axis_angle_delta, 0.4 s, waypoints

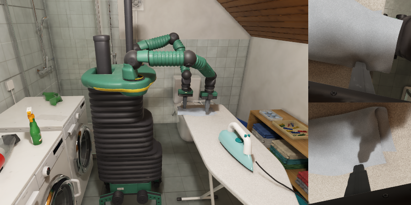R 581 -37 920, -1 0 -100, 100 2 -1, 0. L 444 92 893, 0 -1 -100, -100 9 0, 0. Base. Camera 117 -1337 1524, 5 92 -38, 100 -6 0

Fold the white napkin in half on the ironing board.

right position: 0.2 0.0 -2.2; rotation: 0.23 -0.97 0.01 0.3
left position: 0.0 0.1 -0.1; rotation: 0.98 0.12 -0.17 0.2
base: 0.0 0.0 0.0
